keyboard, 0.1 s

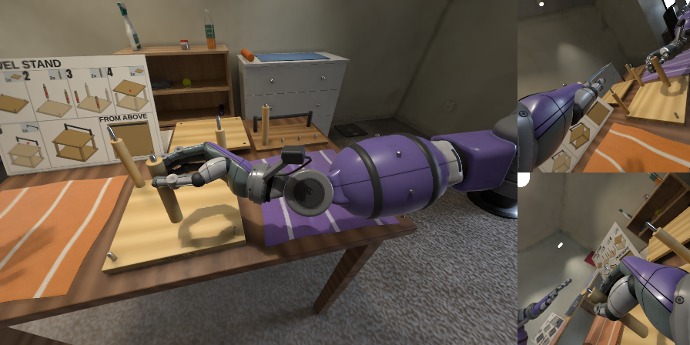R -147 182 217, -92 -2 -40, -40 -6 92, 16, tips 15 29 124, 21 60 125, 4 59 125, -12 59 121. L -438 148 153, 18 93 33, -43 38 -82, 29, tips 56 -104 74, 27 -143 97, 5 -153 102, -17 -145 98. Base. Head -12 40. Camera 351, 0 64 77, 100 0 0

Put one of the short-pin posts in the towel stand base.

R> a16 f2 s10 q1 x15
